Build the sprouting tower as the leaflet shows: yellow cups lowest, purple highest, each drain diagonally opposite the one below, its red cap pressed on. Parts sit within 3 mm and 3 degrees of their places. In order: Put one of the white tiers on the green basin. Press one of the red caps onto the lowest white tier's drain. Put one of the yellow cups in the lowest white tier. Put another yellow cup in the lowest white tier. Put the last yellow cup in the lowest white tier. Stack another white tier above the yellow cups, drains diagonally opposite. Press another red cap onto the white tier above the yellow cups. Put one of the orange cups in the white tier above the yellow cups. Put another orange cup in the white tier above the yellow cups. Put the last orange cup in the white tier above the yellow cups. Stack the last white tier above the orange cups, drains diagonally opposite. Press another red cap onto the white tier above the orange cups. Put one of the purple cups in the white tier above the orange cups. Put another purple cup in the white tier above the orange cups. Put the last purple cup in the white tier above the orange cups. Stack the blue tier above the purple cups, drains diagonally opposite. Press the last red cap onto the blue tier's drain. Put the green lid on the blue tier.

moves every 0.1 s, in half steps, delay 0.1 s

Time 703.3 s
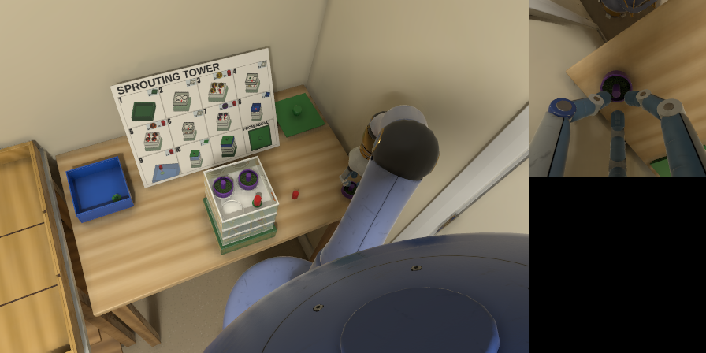C560 R586745389500600501420499560020t500482647i516509647m485509647e566626334

R500528500t500498500m498501500
R500528500
R500522500
R500514500
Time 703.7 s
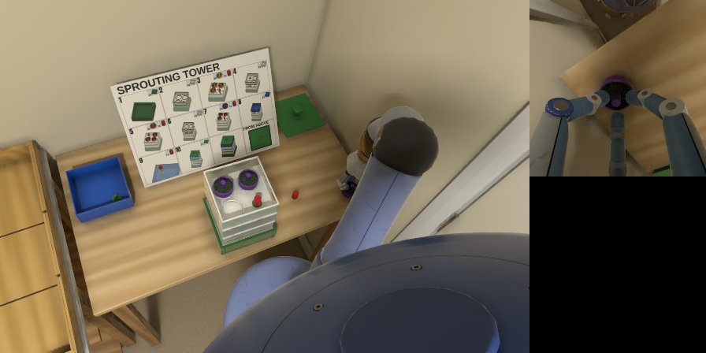C560 R586751389500600501420499560025t500479647i518510647m482510647e568628338

hold
R500500500
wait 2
Rt500503500i496498500m503498500
Rt500505500i495497500m505497500
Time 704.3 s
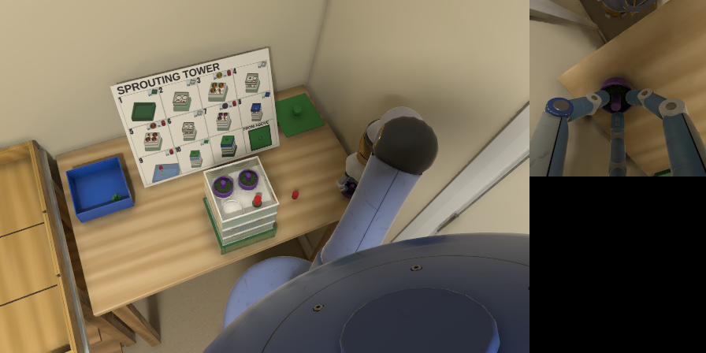C560 R586752389500600501420499560024t500480647i517510647m483510647e568628338

Rt500505500i494497500
Rt500505500i494497500m505497500
Rt500505500i494497500m505497500
Rt500505500i494497500m505497500
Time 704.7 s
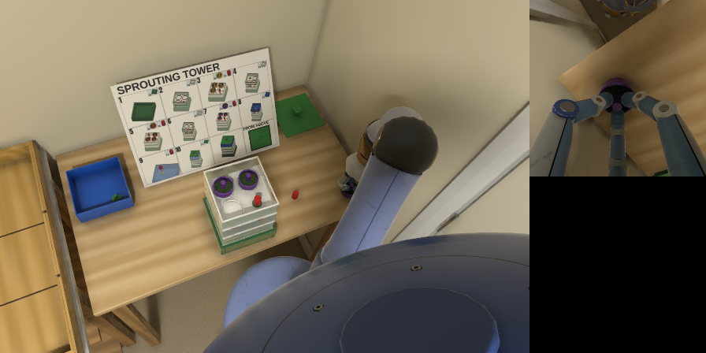C560 R586752389500600501420499560012t500486647i511507647m488507647e568628338

Rt500501500i498499499m506497500
Rt500503498i495496496m505498497
R500498500t500507496i491494494m508495494
R496486498498498501500i490494494
